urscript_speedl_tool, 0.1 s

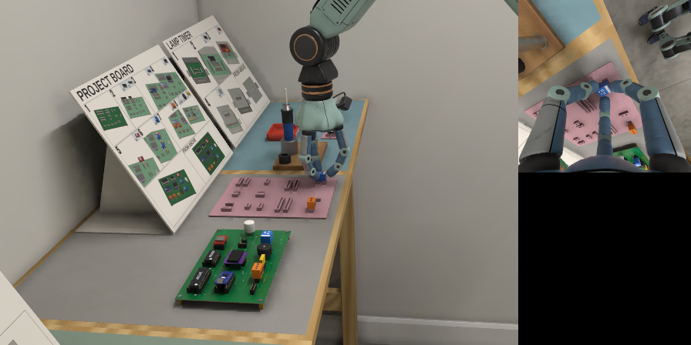R 87 470 1226, 0 100 0, 30 0 -95, 21, tips 0 -19 146, 16 9 146, -16 10 147. Camera 1354, -3 36 93, 100 8 0

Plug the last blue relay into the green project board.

speedl(in_tool([0.008, -0.003, 0.016, 0.00, 0.00, 0.00]), a=5)
rq_move(217)
set_thumb([0.000, 0.000, 0.000])
set_index([0.000, 0.000, 0.000])
set_middle([0.000, 0.000, 0.000])
